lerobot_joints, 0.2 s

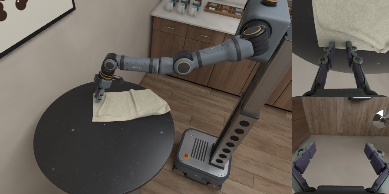R joints 4 143 113 142 -76 14, 401 -338 1417, 0 0 -100, 0 100 0, 106. L joints 58 20 31 2 -70 25, 697 476 1103, 29 24 -93, -65 76 0, 25. Torso joints 942. Camera 223 1088 1908, 22 -65 -73, -93 -38 5
{"right_j1.pos": 3.6, "right_j2.pos": 143.2, "right_j3.pos": 112.5, "right_j4.pos": 141.8, "right_j5.pos": -75.6, "right_j6.pos": 13.7, "right_grip.pos": 100, "left_j1.pos": 58.0, "left_j2.pos": 20.3, "left_j3.pos": 30.9, "left_j4.pos": 1.5, "left_j5.pos": -70.2, "left_j6.pos": 24.7, "left_grip.pos": 24, "t1.pos": 942.1}

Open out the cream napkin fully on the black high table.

{"right_j1.pos": 3.3, "right_j2.pos": 143.6, "right_j3.pos": 112.4, "right_j4.pos": 142.2, "right_j5.pos": -75.4, "right_j6.pos": 13.5, "right_grip.pos": 100, "left_j1.pos": 58.4, "left_j2.pos": 20.2, "left_j3.pos": 30.1, "left_j4.pos": 1.5, "left_j5.pos": -69.9, "left_j6.pos": 24.6, "left_grip.pos": 26, "t1.pos": 941.8}
